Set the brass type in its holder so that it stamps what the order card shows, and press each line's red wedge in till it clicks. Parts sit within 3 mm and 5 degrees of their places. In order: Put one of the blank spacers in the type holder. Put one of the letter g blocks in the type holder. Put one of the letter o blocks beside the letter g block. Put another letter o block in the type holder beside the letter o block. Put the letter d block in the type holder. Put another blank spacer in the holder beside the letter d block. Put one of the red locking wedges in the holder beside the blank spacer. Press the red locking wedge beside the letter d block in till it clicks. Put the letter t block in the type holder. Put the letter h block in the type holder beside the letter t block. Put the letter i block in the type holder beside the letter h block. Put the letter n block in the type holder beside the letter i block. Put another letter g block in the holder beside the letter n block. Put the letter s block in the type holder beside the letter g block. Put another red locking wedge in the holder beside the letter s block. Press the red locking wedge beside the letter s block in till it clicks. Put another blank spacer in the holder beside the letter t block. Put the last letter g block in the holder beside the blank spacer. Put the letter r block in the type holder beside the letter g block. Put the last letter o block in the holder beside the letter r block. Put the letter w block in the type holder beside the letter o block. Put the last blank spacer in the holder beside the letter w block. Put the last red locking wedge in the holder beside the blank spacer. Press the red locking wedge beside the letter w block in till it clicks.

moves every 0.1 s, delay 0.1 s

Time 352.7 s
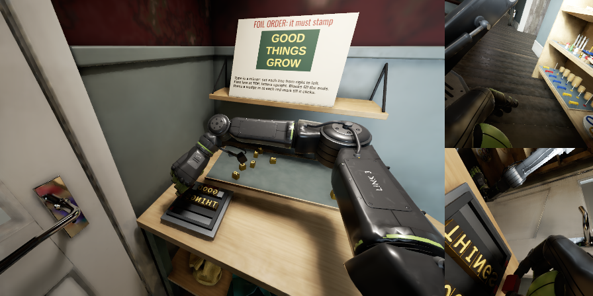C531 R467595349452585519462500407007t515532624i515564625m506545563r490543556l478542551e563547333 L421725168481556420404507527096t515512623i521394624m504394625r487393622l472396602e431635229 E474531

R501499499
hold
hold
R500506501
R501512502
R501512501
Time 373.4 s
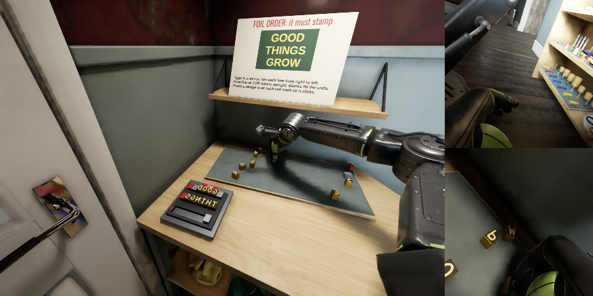C531 R551603403500600499505501600003t514534624i518561625m506544567r490540559l479540553e595547316 L420725168481556420404506527096t515512623i521394624m504394625r487393622l472396602e431635229 E474531

R499498499m500500497l500501498
hold
Ri503480492m500501498r499501499l500501499
Rt504520493
R499497500r499502499
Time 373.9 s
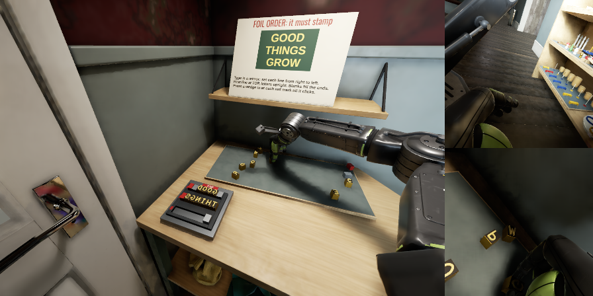C531 R551603403500600499505501600004t515534624i515561625m506545563r490541557l478542551e595547316 L420725168481556420404506527096t515512623i521394624m504394625r487393622l472396602e431635229 E474531

R500491500i503481493
R499483498
R494477493500498500500
R487475488500495500500
R480479480500491499500t501519493e505493494
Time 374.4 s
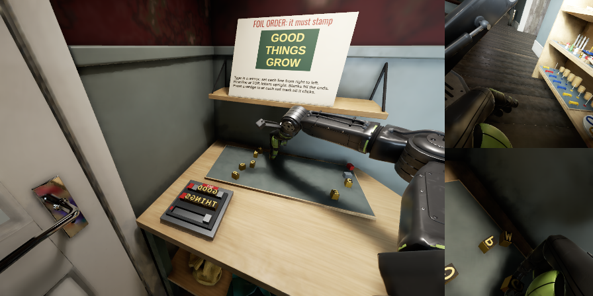C531 R549595401500600499501501600004t517534624i515561625m506545563r490543556l478542551e596545315 L420725168481556420404506527096t515512623i521394624m504394625r487393622l472396602e431635229 E474531

R474484473500488499500e507494492
R471491469500486500500
R471497469500486500500
R473504472500488500500
R476510475499490500500
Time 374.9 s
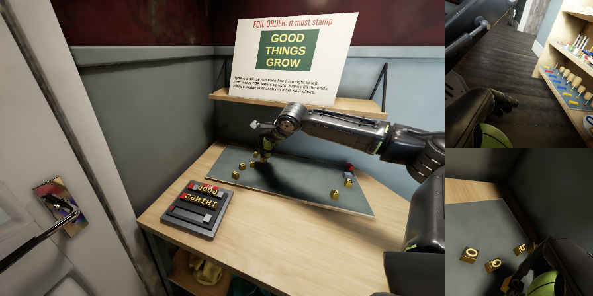C531 R534592386501600500478500598004t516534624i515561625m506545563r490543556l478542551e599545312 L420725169481557420404506527096t515512623i521394624m504394625r487393622l472396602e431635229 E474531

R481515481499492501500
R487516486500494501500
R492514491500496500500
R496511495
R498506498
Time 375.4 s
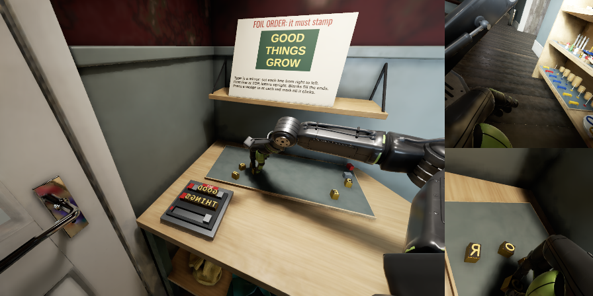C531 R528600379501600500469500595004t516534624i515561625m506545563r490543556l478542551e600547312 L420725169481557420404506527096t515512623i521394624m504394625r487393622l472396602e431635229 E474531

hold
hold
hold
R500503500500498500500t500518493i503481493
R501506499500497500500
R501506499
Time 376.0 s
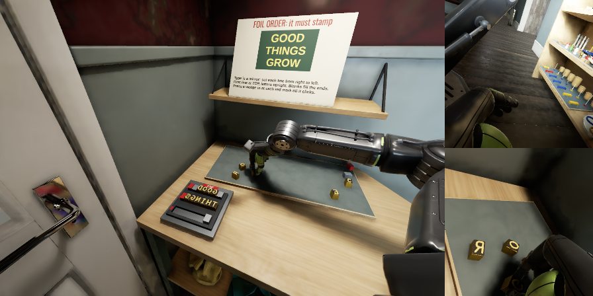C531 R529602379501600500466501594004t515534624i515561625m506545563r490543556l478542551e600548312 L420725169481557420404506527096t515512623i521394624m504394625r487393622l472396602e431635229 E474531

R500504499
Rt502520493i504480492
hold
hold
Rt501510497i500489497
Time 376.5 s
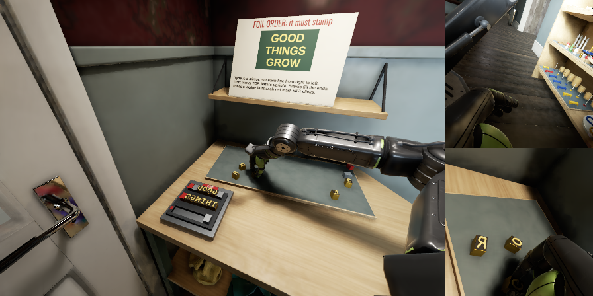C531 R529604379500600500466500594004t515534624i518561625m506545563r490543556l478542551e600549312 L420725169481557420404506527096t515512623i521394624m504394625r487393622l472396602e431635229 E474531

R499498500t501500500i498500500
R499497500t501498500i499502500
R500495500t500496500i499504500
R500487499t500490500i500510500m500500502r500499502l500499501e500495499
R500480499500503500500t500489500m500497504r501497503l500499503e499491499
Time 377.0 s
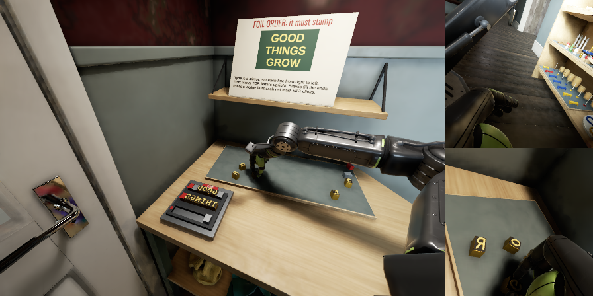C531 R529601379500600500466500594012t515529624i515566626m506545563r490542556l478542551e600548312 L420725169481557420404506527096t515512623i521394624m504394625r487393622l472396602e431635229 E474531

R499477499500513500500t500493500i500506499m500500505r500498506l500499503
R499480500500524500500m500500506r500499504l501499506
R498485500500533500500m500500506r500500503l501499505
R498490500500539499500m500500506r500500502
R499495500500541499500r500500502l500499502e471481518
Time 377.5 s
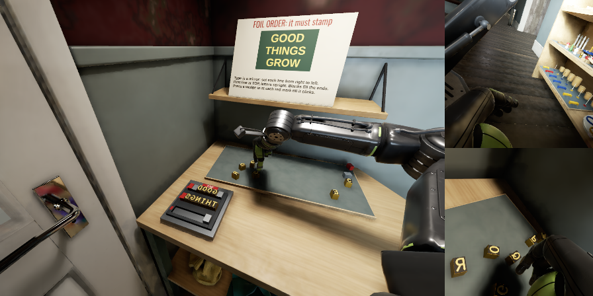C531 R529592379500600500513500599021t515522624i515572625m506543572r490540563l479540558e594541316 L420725169481557420404506527096t515512623i521394624m504394625r487393622l472396602e431635229 E474531

R499498500500541499500r500500502e468482518
R499500500500541500500r500500502
R499501499500540500500r500500502
R499502499499537499500e467493515
R499504500499533499500
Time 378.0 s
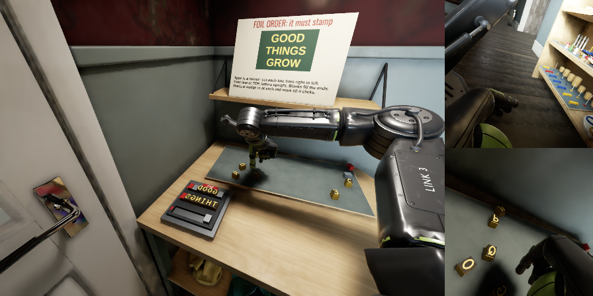C531 R529593379500600499576501565022t515522624i515573625m506544574r490540566l478539559e577535325 L420725168481557420404506527096t515512623i521394624m504394625r487393622l472396602e431635229 E474531

R499505500500528500500
R500507499500523500500
R501508499500516500500
R500508499500510500500
R500505499
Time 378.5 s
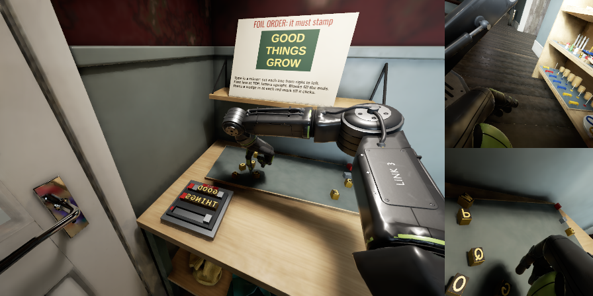C531 R530597380499600499595501532022t515522624i515573625m506544574r490540566l478539559e568537329 L420725168481556420404506527096t515512623i521394624m504394625r487393622l472396602e431635229 E474531

hold
R500499499500500500500
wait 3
R499507499500499500500
R499514499500498500500e499503501
R500514499
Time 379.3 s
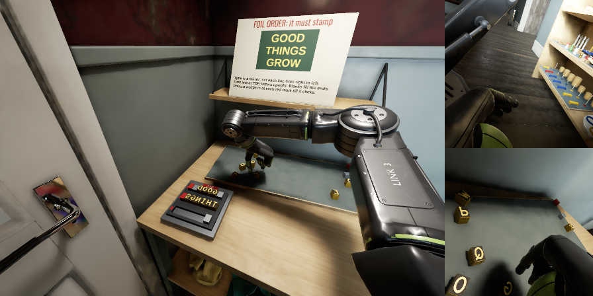C531 R530600379499600499595501532022t515522624i515573625m506544574r490540566l478539559e568538330 L420725168481556420404506527096t515512623i521394624m504394625r487393622l472396602e431635229 E474531

R500509499
R500505499
hold
hold
hold
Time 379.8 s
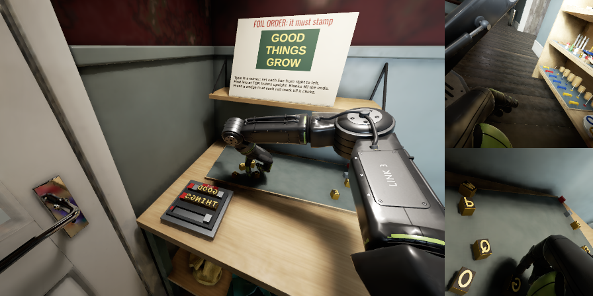C531 R530604379499600499595501532022t515522624i515573625m506544574r490540566l478539559e568539330 L420725169481557420404506527096t515512623i521394624m504394625r487393622l472396602e432635229 E474531

Rt500510500i500490500
hold
Rt500504500i500491500
Rt500498500i500499500
Rt501512497i502489497m500500499r500500499
Rt503528490i504477491m500500497r500500497l501501498
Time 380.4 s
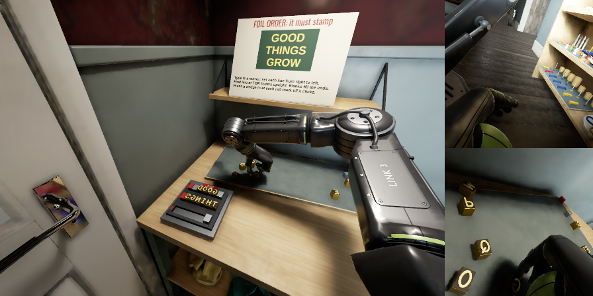C531 R530603379499600499595501532011t515528624i516564625m506544574r490540566l478539559e568539330 L420725168481556420404506527096t515512623i521394624m504394625r487393622l472396602e431635229 E474531

Rt504537484i506467484
Rt504533485m500500497r500500497l501501497
Rm500500497r500500497
Rt504531487i506469486m500500497l500500498
Rt503528488i505471487m500500497r500500497l500500498
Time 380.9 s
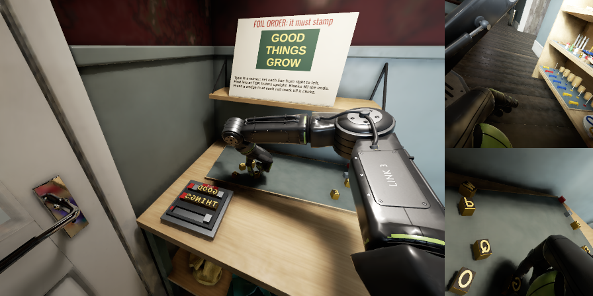C531 R530604379499600499595501532008t515531624i515564625m506544569r490540561l479540556e568539330 L420725168481556420404506527096t515512623i521394624m504394625r487393622l472396602e431635229 E474531

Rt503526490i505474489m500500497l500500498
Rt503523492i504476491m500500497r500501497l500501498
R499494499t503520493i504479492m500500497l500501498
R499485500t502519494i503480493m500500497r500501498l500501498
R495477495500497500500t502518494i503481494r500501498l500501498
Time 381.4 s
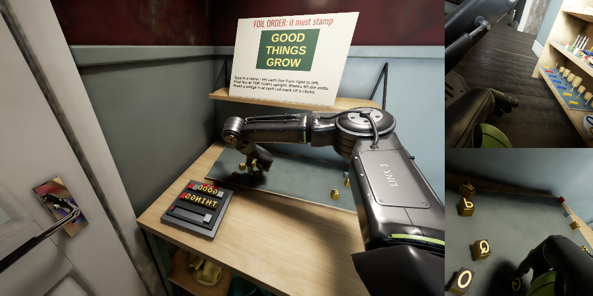C531 R530601379499600499595501532008t515531624i516564625m507544564r490541558l478541552e568538329 L420725168481556420404506527096t515512623i521394624m504394625r487393622l472396602e431635229 E474531

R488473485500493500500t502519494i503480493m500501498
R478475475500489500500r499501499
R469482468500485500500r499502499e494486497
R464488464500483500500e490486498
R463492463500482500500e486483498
